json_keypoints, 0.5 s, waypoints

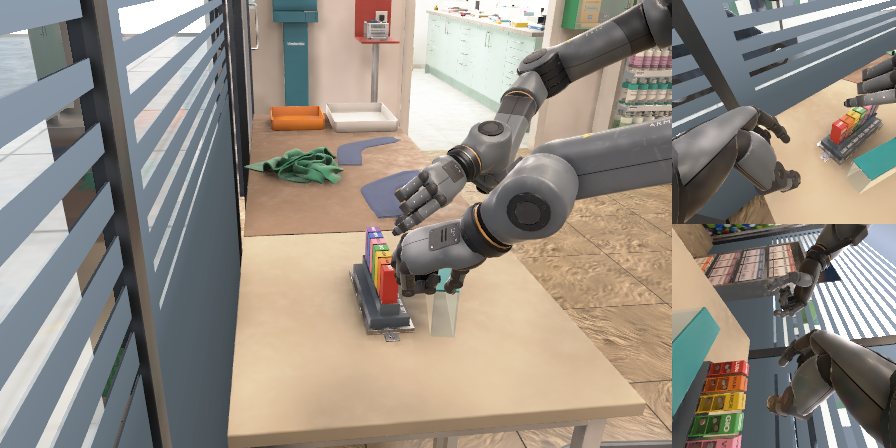R 664 34 180, 76 -1 -65, 28 90 32, 29, tips 17 15 123, 26 78 125, 6 43 75, -13 41 66. L 654 224 172, -9 -42 -90, -98 20 1, 28, tips 17 -16 123, 26 -77 125, 6 -44 75, -13 -40 66. Base. Camera 807 884 552, -4 -91 -40, -100 4 1
{"right": {"points": [572.3, 35.8, 257.2, 656.9, 12.3, 171.9, 670.8, 56.4, 187.5], "thumb": [16.9, 15.3, 123.2], "index": [26.4, 78.0, 124.9], "middle": [5.6, 43.3, 74.5], "ring": [-13.2, 40.7, 66.2]}, "left": {"points": [665.2, 273.7, 280.2, 630.7, 228.3, 172.0, 677.4, 219.0, 171.5], "thumb": [16.8, -16.0, 123.5], "index": [26.2, -76.5, 125.0], "middle": [5.6, -43.8, 74.6], "ring": [-13.1, -40.4, 66.4]}, "base": [0.0, 0.0, 0.000]}

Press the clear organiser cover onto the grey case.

{"right": {"points": [569.8, 42.5, 288.8, 595.6, -1.1, 171.1, 662.5, 50.6, 200.8], "thumb": [16.6, -13.2, 122.4], "index": [28.5, 105.5, 124.1], "middle": [5.6, 43.3, 74.6], "ring": [-13.3, 40.8, 66.1]}, "left": {"points": [665.0, 273.4, 280.5, 630.5, 228.1, 172.2, 677.4, 218.7, 171.8], "thumb": [16.8, -15.8, 123.5], "index": [26.8, -76.5, 125.0], "middle": [5.6, -43.8, 74.7], "ring": [-13.3, -40.4, 65.6]}}
